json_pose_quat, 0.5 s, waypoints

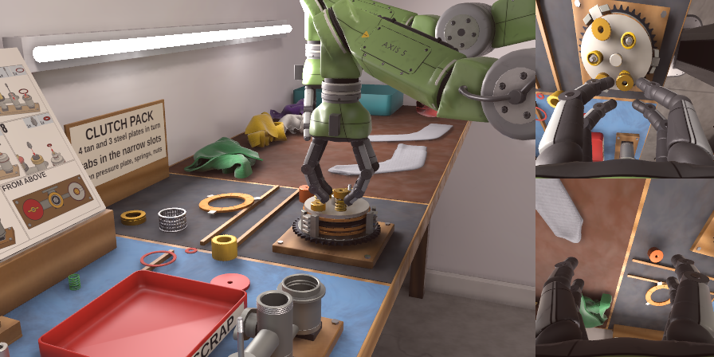R 455 -338 141, 1 0 -100, -12 99 0, 126, tips 18 -74 147, 18 74 147, -18 74 147, -18 -74 147. L 362 -10 106, 0 0 -100, -100 8 0, 29, tips 18 23 147, 18 -23 146, -18 -19 146, -18 20 146. Base. Camera 247 833 391, 25 -92 -29, -96 -26 -1
{"right": {"position": [0.455, -0.338, 0.141], "rotation": [0.003, -0.061, 0.998, 0.000], "gripper": 0.126, "thumb": [0.018, -0.074, 0.147], "index": [0.018, 0.074, 0.147], "middle": [-0.018, 0.074, 0.147], "ring": [-0.018, -0.074, 0.147]}, "left": {"position": [0.362, -0.010, 0.106], "rotation": [0.002, 0.679, -0.734, 0.001], "gripper": 0.029, "thumb": [0.018, 0.023, 0.147], "index": [0.018, -0.023, 0.146], "middle": [-0.018, -0.019, 0.146], "ring": [-0.018, 0.020, 0.146]}, "base": [0.000, 0.000, 0.000]}

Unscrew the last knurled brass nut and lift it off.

{"right": {"rotation": [0.000, -0.058, 0.998, -0.001]}, "left": {"position": [0.377, -0.021, 0.106], "rotation": [0.003, 0.235, -0.972, -0.001], "gripper": 0.006, "thumb": [0.018, 0.016, 0.147], "index": [0.018, -0.017, 0.146], "middle": [-0.018, -0.016, 0.146], "ring": [-0.018, 0.016, 0.146]}}
